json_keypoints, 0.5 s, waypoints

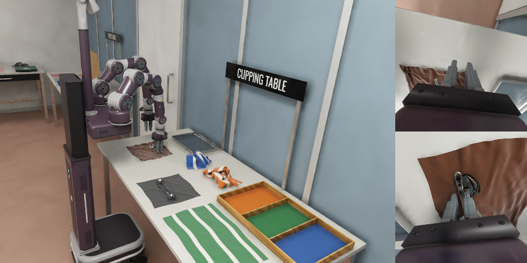R 377 -20 23, -1 8 -100, -100 -9 0, 17. L 398 205 83, 0 0 -100, 100 -1 0, 22. Base. Camera -451 -1715 885, 52 77 -36, 84 -54 6
{"right": {"points": [377.3, -29.7, 142.1, 394.9, -18.0, 22.6, 358.2, -21.2, 22.5]}, "left": {"points": [398.5, 205.3, 202.8, 419.4, 204.9, 82.8, 377.5, 205.5, 82.9]}, "base": [0.0, 0.0, 0.000]}

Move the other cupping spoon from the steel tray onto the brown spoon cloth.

{"right": {"points": [384.0, -35.3, 168.2, 402.0, -23.5, 48.7, 365.3, -26.7, 48.5]}, "left": {"points": [405.4, 184.0, 193.3, 427.4, 184.6, 73.2, 382.6, 182.9, 73.4]}, "base": [0.2, 0.0, 0.000]}
